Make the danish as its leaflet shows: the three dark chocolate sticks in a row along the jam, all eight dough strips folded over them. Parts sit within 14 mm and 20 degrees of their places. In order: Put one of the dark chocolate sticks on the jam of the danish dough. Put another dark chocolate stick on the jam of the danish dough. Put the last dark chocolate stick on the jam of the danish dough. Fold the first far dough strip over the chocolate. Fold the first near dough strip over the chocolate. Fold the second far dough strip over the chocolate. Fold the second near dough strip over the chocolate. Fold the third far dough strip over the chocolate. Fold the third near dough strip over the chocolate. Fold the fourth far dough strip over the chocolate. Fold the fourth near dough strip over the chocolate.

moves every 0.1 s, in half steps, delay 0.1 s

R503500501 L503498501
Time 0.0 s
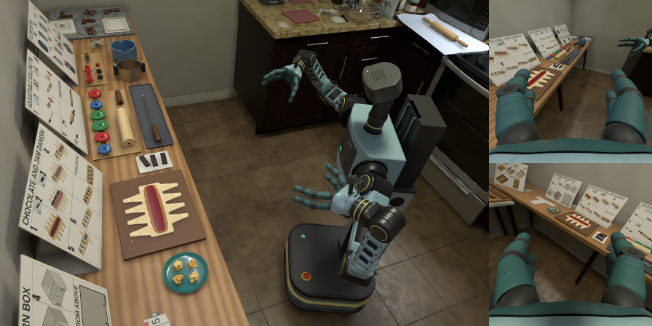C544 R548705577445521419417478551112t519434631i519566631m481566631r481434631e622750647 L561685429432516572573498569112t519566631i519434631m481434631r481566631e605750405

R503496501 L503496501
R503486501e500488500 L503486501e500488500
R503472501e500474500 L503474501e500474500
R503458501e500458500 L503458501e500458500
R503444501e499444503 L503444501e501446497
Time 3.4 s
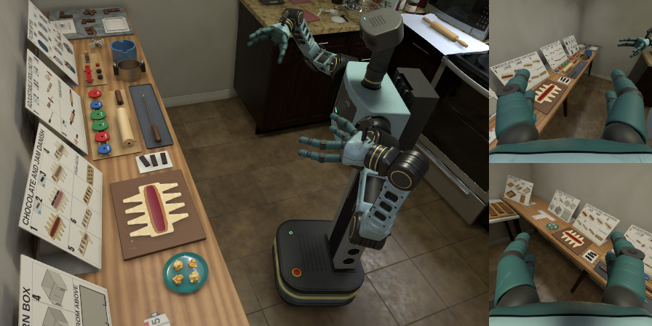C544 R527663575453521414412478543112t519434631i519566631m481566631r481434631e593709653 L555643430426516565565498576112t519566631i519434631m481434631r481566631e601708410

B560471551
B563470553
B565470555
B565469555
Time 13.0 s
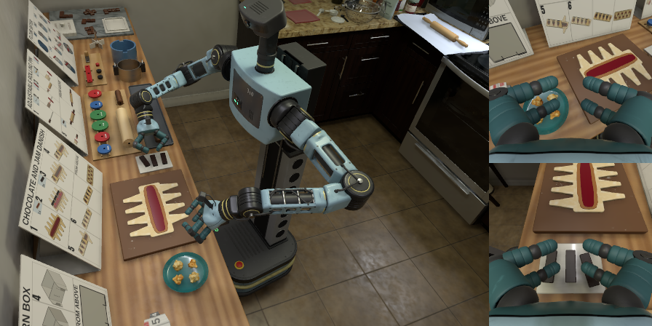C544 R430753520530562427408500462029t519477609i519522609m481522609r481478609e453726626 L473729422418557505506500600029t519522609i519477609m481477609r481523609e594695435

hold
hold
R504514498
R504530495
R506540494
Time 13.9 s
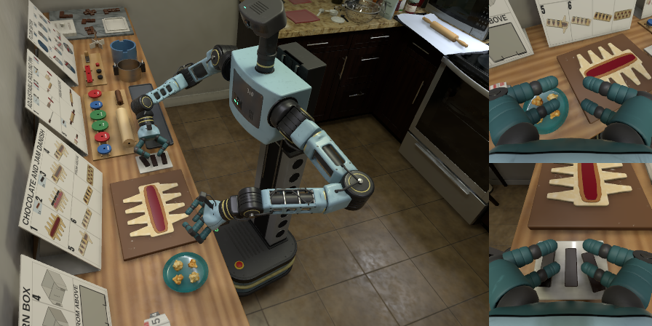C544 R431759520530562427408500462029t519477609i519522609m481522609r481478609e454728625 L474729422418557505506500600029t519522609i519477609m481477609r481523609e594695435

hold
hold
R500504500t500505500i500495500m500495500r500505500
R500508500503500501500
R500510500i500495500m500495500r500505500
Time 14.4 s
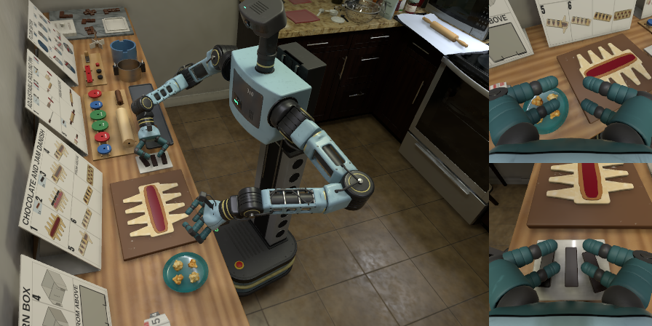C544 R431760520530562427408500462029t519477609i519522609m481522609r481478609e454729625 L474729422418557505506500600029t519522609i519477609m481477609r481523609e594695435

R501510502t500505500i500495500m500495500r500505500
R501510502t500505500i500495500m500495500r500505500
R501508502i500495500m500495500r500505500
R501508502t500505500i500495500m500497500r500505500
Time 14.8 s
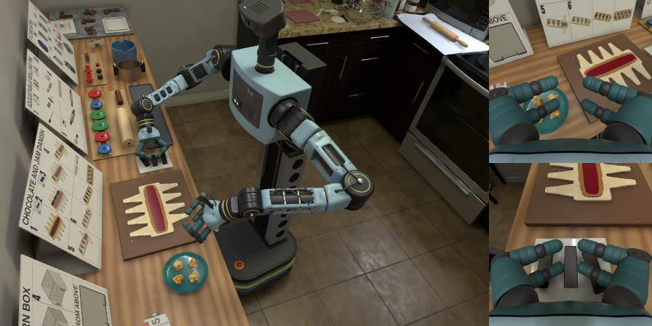C544 R431762519530563428408500462017t519483609i519516609m481516609r481484609e454729624 L474729422418557505506500600029t519522609i519477609m481477609r481523609e594695435

R501510502t500505500i500495500m500501500r500499500
Rt500502498i500497497m500495497r500504497
R501510502t500503496i500493494m500490493r500510493
Rt500506494i500489490m500485490r500515489
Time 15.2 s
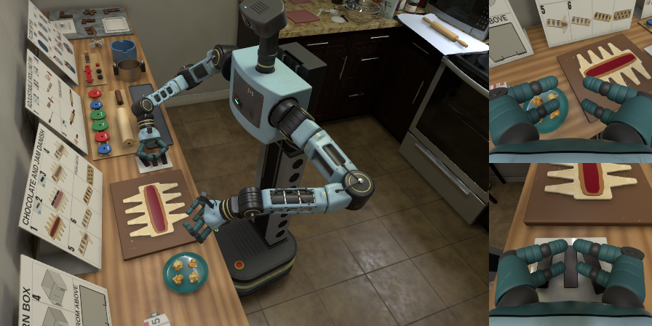C544 R431762519530563428408500462005t519490608i519510609m481515609r481485609e454729624 L474729422418557505506500600029t519522609i519477609m481477609r481523609e594695435

R501506502m500486490
R500498504t500503498i500495497m500488492r500512492
R500488504t500501500i500498499
R500474504
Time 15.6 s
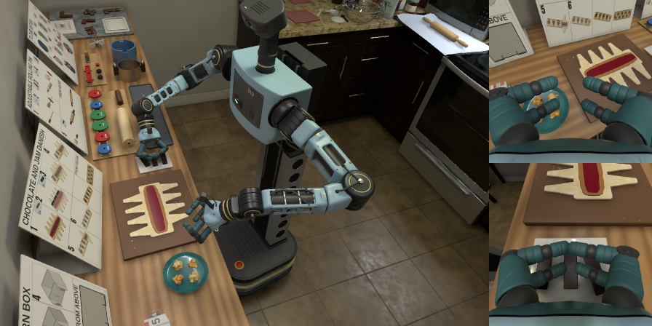C544 R431762519529563429408500462000t519493604i519504603m481513607r481487607e454729624 L474730422418557505506500600029t519522609i519477609m481477609r481523609e594695435

R501462502497500499500t500501499i500497498m500488492r500512492
R503456501
R503456501t500501499i500498498m500489492r500511492
R501468502
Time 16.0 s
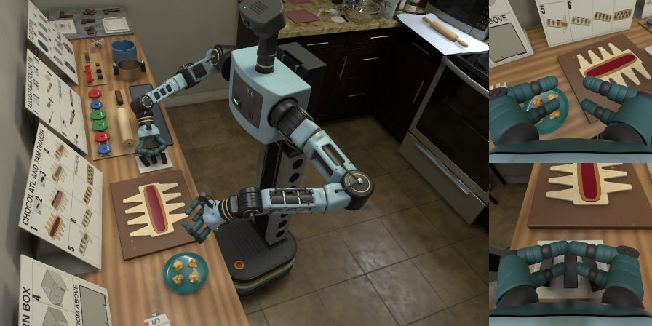C544 R430759520530563428408500462000t519492605i519504604m481513608r481487608e453728625 L473729422418557505506500600029t519522609i519477609m481477609r481523609e594695435

Ri500498499m500489493
R501492502
hold
hold
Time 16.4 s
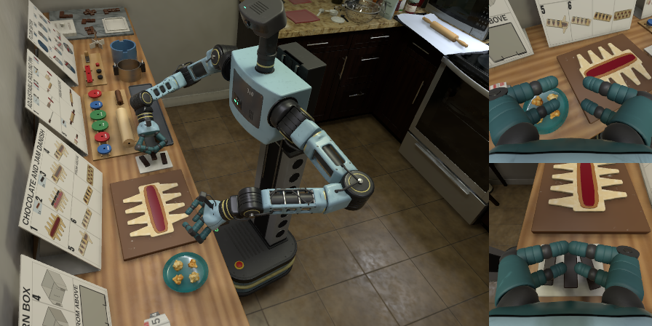C544 R430754519530563428408500462000t519492605i519505604m481513608r481487608e452727625 L474729422418557505506500600029t519522609i519477609m481477609r481523609e594695435

hold
R505482484i500499499r500510493
R510462460
R520440428t500501500
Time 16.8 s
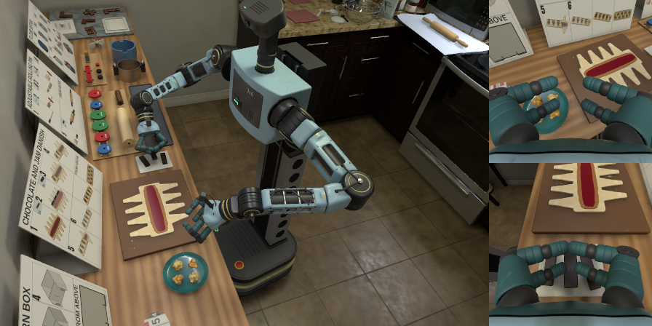C544 R431753519530563428408500462000t519492605i519505604m481513608r481487608e452727625 L474729422418557505506500600029t519522609i519477609m481477609r481523609e594695435

R528426401501500502500
R533426375m500490493
R536434360 L501498502
R539452349500502500500
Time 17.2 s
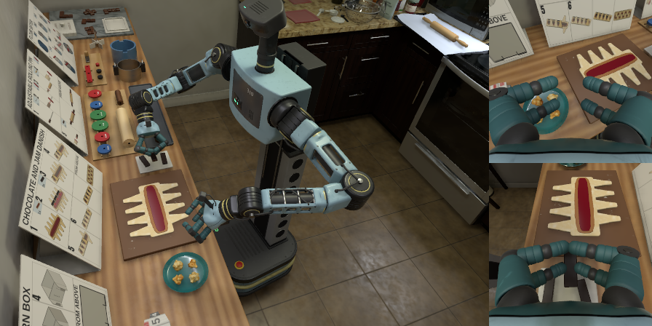C544 R434744505530563428408500462000t519492605i519505604m481513608r481487608e446729613 L474729422418557505506500600029t519522609i519477609m481477609r481523609e594695435

R542468343t500500499
R543486340i500499499
R545500339
R544516342
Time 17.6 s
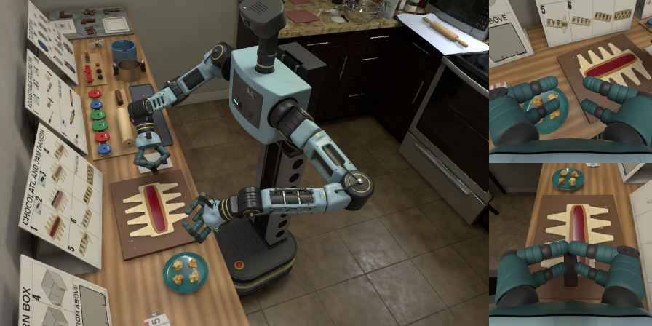C544 R440738480530563429408501462000t519492605i519505604m481513608r481487608e442729589 L474729422418557505506500600029t519522609i519477609m481477609r481523609e594695435

R543530345t500502499i500498498m500489492r500511492
R542550355496502500500
R537566371
R526576406494502501500
